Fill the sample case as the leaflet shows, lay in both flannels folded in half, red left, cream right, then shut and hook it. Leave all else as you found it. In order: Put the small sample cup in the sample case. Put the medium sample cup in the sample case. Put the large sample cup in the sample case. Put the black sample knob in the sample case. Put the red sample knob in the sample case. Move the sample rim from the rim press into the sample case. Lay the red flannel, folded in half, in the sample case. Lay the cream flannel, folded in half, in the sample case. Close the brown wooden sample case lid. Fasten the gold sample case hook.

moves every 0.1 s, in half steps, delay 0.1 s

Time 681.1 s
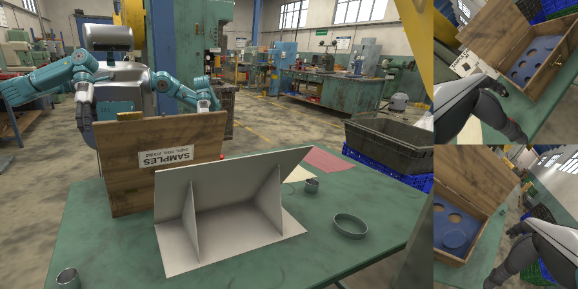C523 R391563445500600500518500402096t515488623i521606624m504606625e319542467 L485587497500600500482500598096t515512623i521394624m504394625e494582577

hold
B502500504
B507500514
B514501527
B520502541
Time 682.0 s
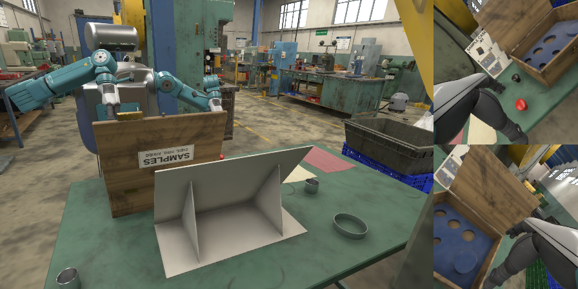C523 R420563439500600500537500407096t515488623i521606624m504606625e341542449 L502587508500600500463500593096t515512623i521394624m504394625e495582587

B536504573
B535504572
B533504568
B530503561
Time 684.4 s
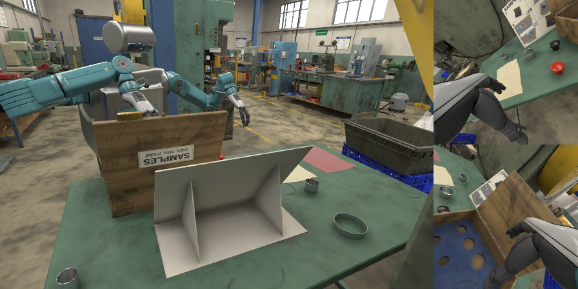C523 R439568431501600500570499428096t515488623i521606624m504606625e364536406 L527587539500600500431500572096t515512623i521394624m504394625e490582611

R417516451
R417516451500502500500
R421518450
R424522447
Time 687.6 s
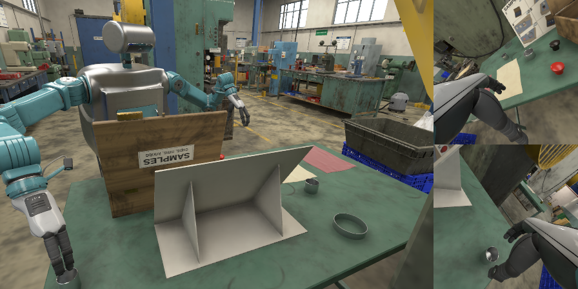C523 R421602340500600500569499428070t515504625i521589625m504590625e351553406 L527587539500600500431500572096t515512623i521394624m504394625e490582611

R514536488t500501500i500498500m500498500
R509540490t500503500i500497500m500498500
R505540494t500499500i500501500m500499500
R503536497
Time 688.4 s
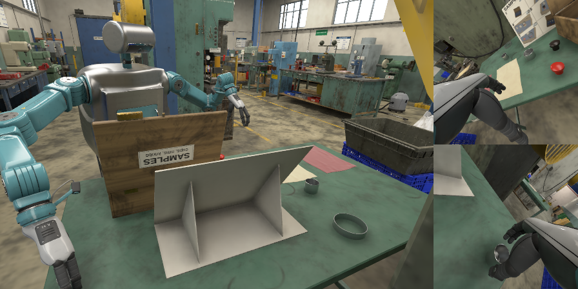C523 R423616338500600499569500428066t515506625i521587625m504587625e357558407 L527587539500600500431500572096t515512623i521394624m504394625e490582611

R500504500
hold
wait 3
R500502500501502501500
R500504500t500504500i500497500m500498500
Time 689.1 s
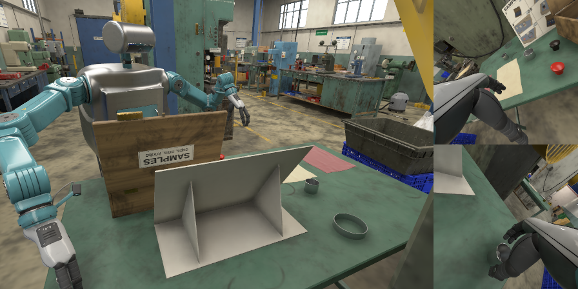C523 R423616338500600499569499428066t515506625i521587625m504587625e357558407 L527587539500600500431500572096t515512623i521394624m504394625e490582611

Rt500501500i500498500
R500502500t500504500i500495500m500495500
Rt500503500i500495500m500495500
Ri500495500m500495500
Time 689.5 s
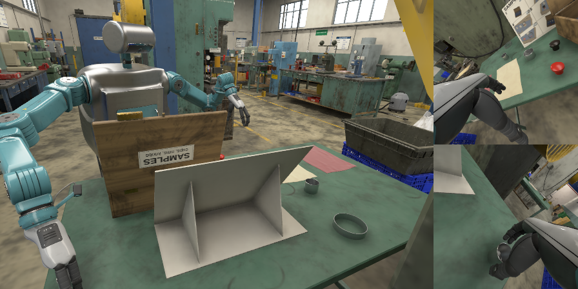C523 R423617338499600500568500427062t515508625i521585625m504585625e358558407 L527587539500600500431500572096t515512623i521394624m504394625e490582611

Rt500504500i500495500m500495500
Ri500495500m500495500
Rt500504500i500495500m500495500
Rt500504500i500495500m500495500
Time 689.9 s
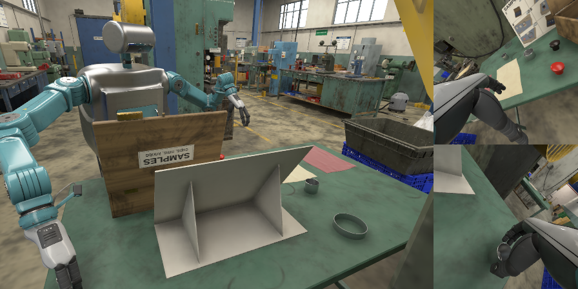C523 R423617338499600500568500427050t515513625i521578625m504578625e358558407 L527587539500600500431500572096t515512623i521394624m504394625e490582611

Rt500504500i500495500m500495500
Rt500504500i500495500m500495500
Rt500505500i500495500m500495500
Rt500505500i500495500m500495500
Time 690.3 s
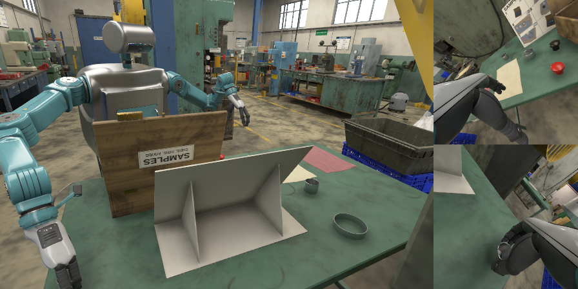C523 R423617338499600500568500427041t515516625i521572625m504573625e358558407 L527587539500600500431500572096t515512623i521394624m504394625e490582611

Rt500505500i500495500m500495500
Rt500501500i500499500m500495500
Rt500507499i500496499m500498499
Rt501516496i500492497m500497498
Rt501524494i500487496m500495497
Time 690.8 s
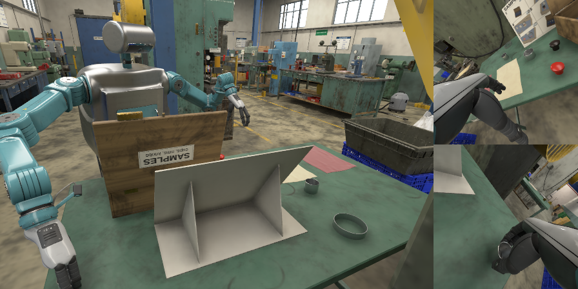C523 R423617338499600500568500427035t515518625i521569626m504568626e358558407 L527587539500600500431500572096t515512623i521394624m504394625e490582611

Rm500494497
Ri499486497m500492498
Rt502521495i499486496
hold
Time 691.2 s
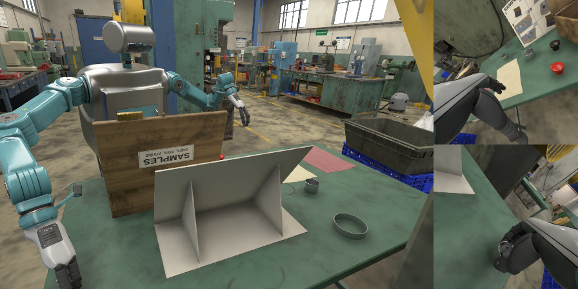C523 R423617338499600500568500427032t515521624i522568625m504569625e358558407 L527587539500600500431500572096t515512623i521394624m504394625e490582611

hold
R499474501501500499500
R496446502
R486426506499498499500
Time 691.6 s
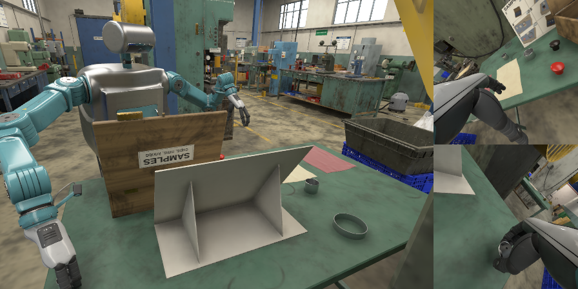C523 R423615338499600500568500427032t515521624i522568625m504569625e357558407 L527588539500600500431500572096t515512623i521394624m504394625e490582611

R475420515
R460428532
R450442546
R446454559
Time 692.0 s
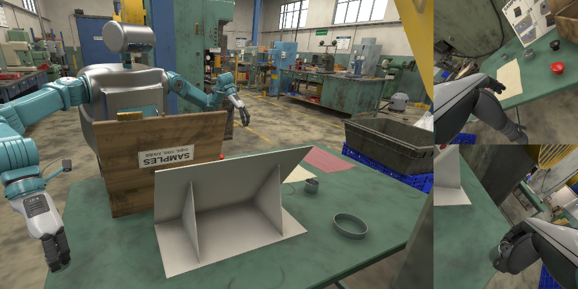C523 R418600342500600499569499428032t515521624i522568625m504569625e347552406 L527587539500600500431500572096t515512623i521394624m504394625e490582611

R445462566503500500500
R447466573
R453468579
R460472583503502500500
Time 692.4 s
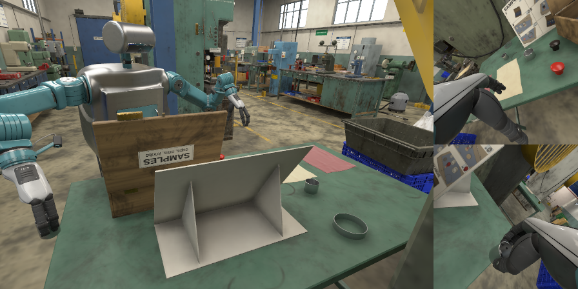C523 R407591355500600499569499427032t515521624i522568625m504569625e328548411 L527587539500600500431500572096t515512623i521394624m504394625e490582611

R463478585
R466482588501502501500
R467484589501502501500
R473486589503504500500
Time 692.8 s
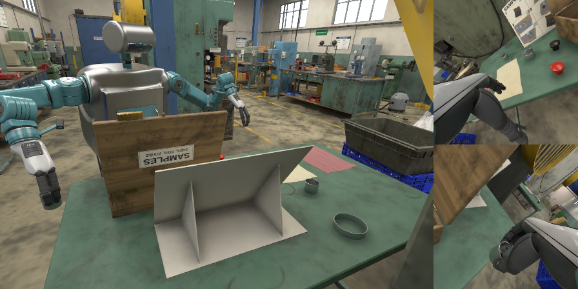C523 R399586373500600499568499426032t515521624i522568625m504569625e315545418 L527587539500600500431500572096t515512623i521394624m504394625e490582611

R480490590503504500500t504521495
R499494591503504500500
R520496588503504500500
R541498583501504501500
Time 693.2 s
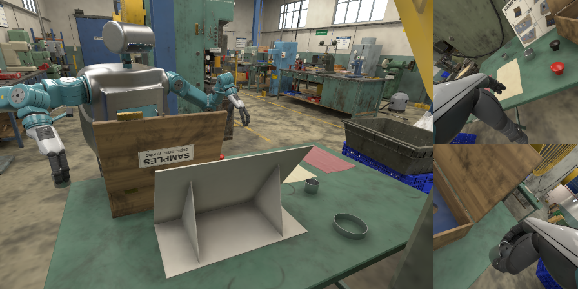C523 R395583395501600499565499424032t516521624i522568625m504568625e308542424 L527587539500600500431500572096t515512623i521394624m504394625e490582611

R555498577500504500500
R563498571500504500500e578506450
R567498566501504501500t501522494
R575496560501504501500
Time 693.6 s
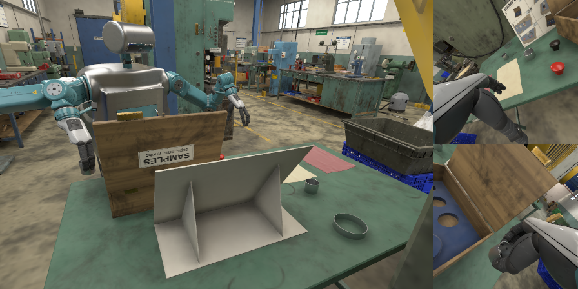C523 R405583409500600499563499422032t517521624i522568625m504568625e318544416 L527587539500600500431500572096t515512623i521394624m504394625e490582611

R579498556501504499500
R579498550501504499500e620504469
R579500547500504500500e622502479
R580500546500504500500e623502490
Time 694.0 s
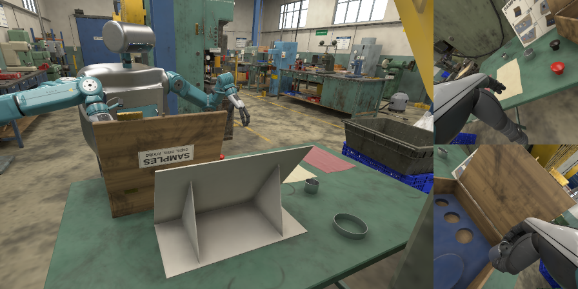C523 R422582421501600500560500420032t516521624i522568625m504568625e342546407 L527588539500600500431500572096t515512623i521394624m504394625e490582611

R581500544500506500500t500521495m501492497e617498499
R584502541
R588502540500504500500e608486518
R588504537500504500500e597476524
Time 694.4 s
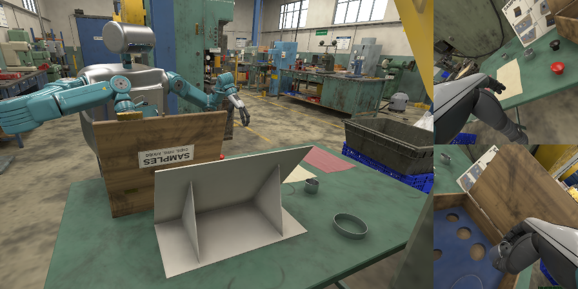C523 R439582430500600500557500418032t516521624i522568625m504568625e368545406 L527587539500600500431500572096t515512623i521394624m504394625e490582611

R588502531500506497500e588482528
R586502527500506497500e585492534
R589502524
R587510523500502500500
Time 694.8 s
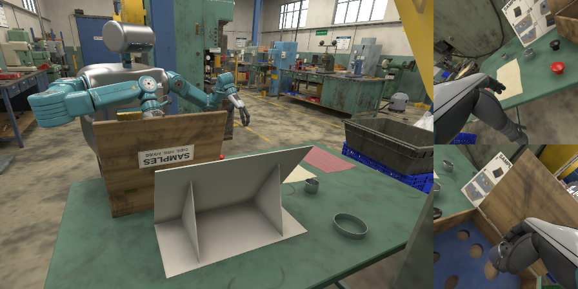C523 R458583437500600500554500416032t515521624i522567625m505568625e388542412 L527587539500600500431500572096t515512623i521394624m504394625e490582611

R584520520
R571532514
R558538507500500497500
R545536504
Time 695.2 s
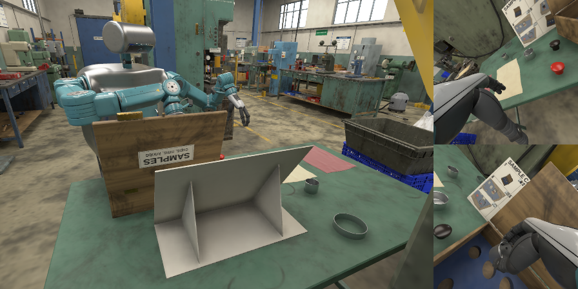C523 R477588441499600500553500415032t515521624i522567625m505568625e405545422 L527587539500600500431500572096t515512623i521394624m504394625e490582611

R536528503
R521516500
hold
hold
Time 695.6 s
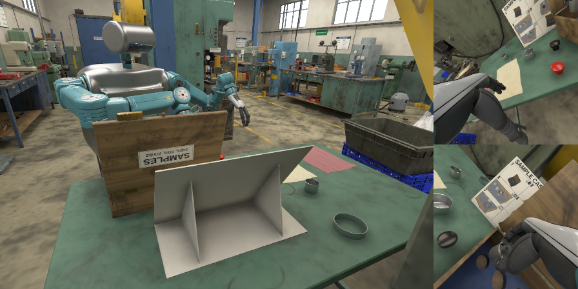C523 R484593442500600500552500415032t515521624i522567625m505568625e408547425 L527587539500600500431500572096t515512623i521394624m504394625e490582611

hold
hold
R500516500
R501532499e503510503
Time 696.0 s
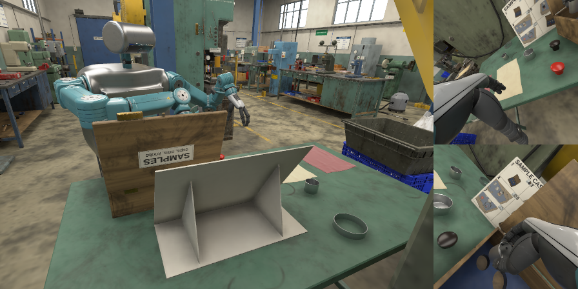C523 R484593441501600500553500415032t515521624i522567625m505568625e408547424 L527587539500600500431500572096t515512623i521394624m504394625e490582611

R501542499
R500546500500502500500
R499546501
R499540501499500501500
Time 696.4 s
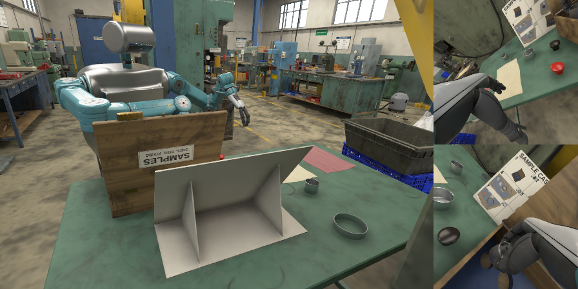C523 R484601441500600500552500415032t515521624i522567625m505568625e408551425 L527587539500600500431500572096t515512623i521394624m504394625e490582611

R499532501
R500524500t502522495
R499514499
hold
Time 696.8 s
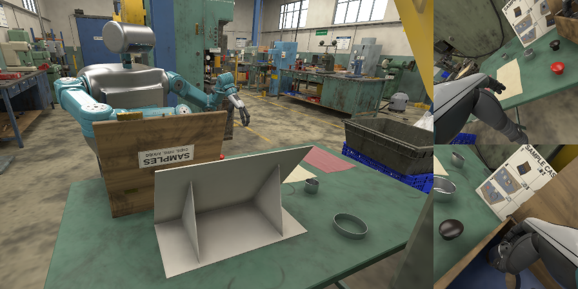C523 R484609441500600500552500415032t515521624i522567625m505568625e408555426 L527587539500600500431500572096t515512623i521394624m504394625e490582611

hold
hold
R501500501
R502504504
R502506504
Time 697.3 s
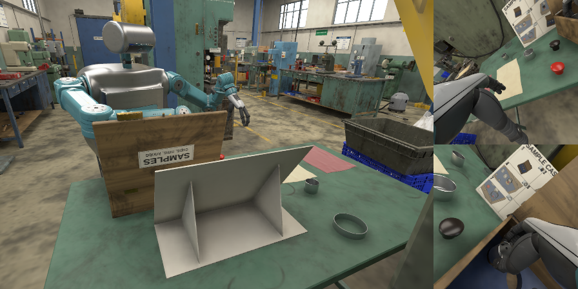C523 R484610442500600500552500415032t515521624i522567625m505568625e408556426 L527587539500600500431500572096t515512623i521394624m504394625e490582611

R500506500
R500506500
R500506500
R499506501
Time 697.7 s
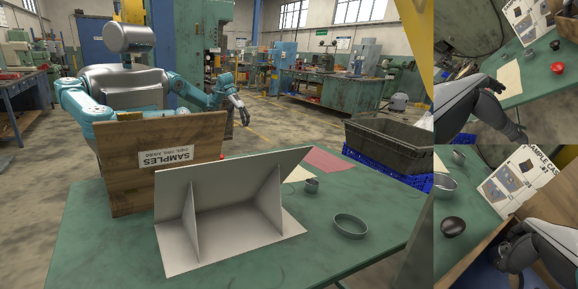C523 R484611442500600500552500415032t515521624i522567625m505568625e408556426 L527587539500600500431500572096t515512623i521394624m504394625e490582611

R499506501
R500508500
R500500500
hold
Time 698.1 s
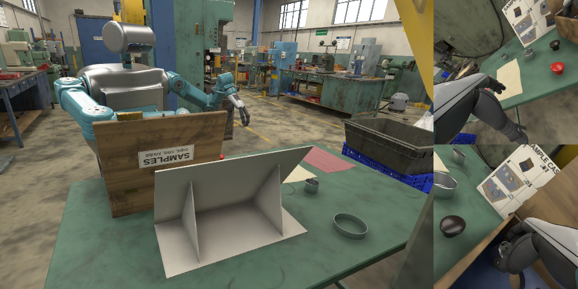C523 R484612442500600499552500414032t515521624i522567625m504568625e408557426 L527587539500600500431500572096t515512623i521394624m504394625e490582611

R500498503
hold
hold
hold
hold
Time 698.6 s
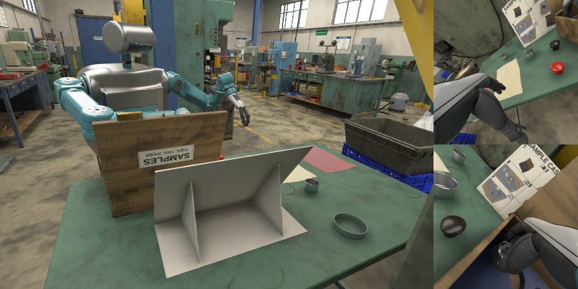C523 R484611442500600500552500415032t515521624i522568625m505568625e408557426 L527587539500600500431500572096t515512623i521394624m504394625e490582611

R499502501
R499504501t503522495i498487497
R499508501
hold
R500508503
hold
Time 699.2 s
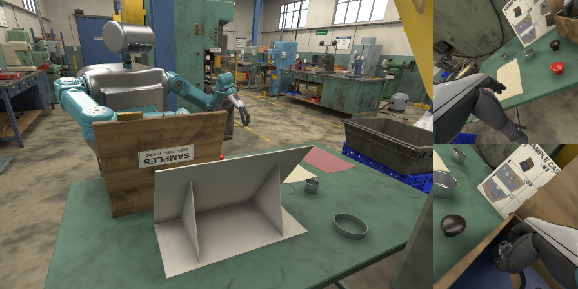C523 R484612442500600500552500415032t517522624i520569626m504569625e408557426 L527587539500600500431500572096t515512623i521394624m504394625e490582611

R499504501
R499504501
R499506501t501520495i500485496
R500506503
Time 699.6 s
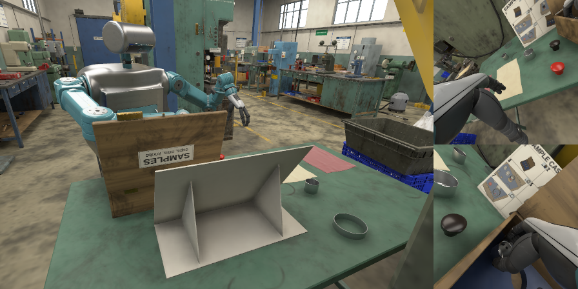C523 R484613442500600500552500415032t517522624i520569626m504569625e408558426 L527587539500600500431500572096t515512623i521394624m504394625e490582611

R500506503
R499506501
R499506501
hold
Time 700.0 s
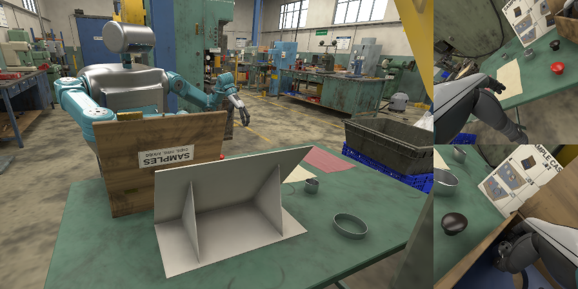C523 R484614442500600500552500415032t516522624i521569626m504569625e408558426 L527587539500600500431500572096t515512623i521394624m504394625e490582611

R500504503
R500504503
R499504501
R499504501
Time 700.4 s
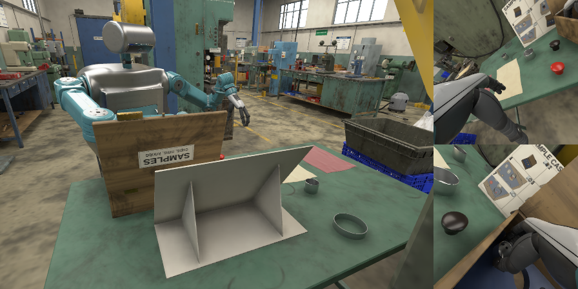C523 R484615442500600499552500415032t516522624i521569626m504569625e408559427 L527587539500600500431500572096t515512623i521394624m504394625e490582611

R500506503
Rt500520495
R499508501
hold
R500506503
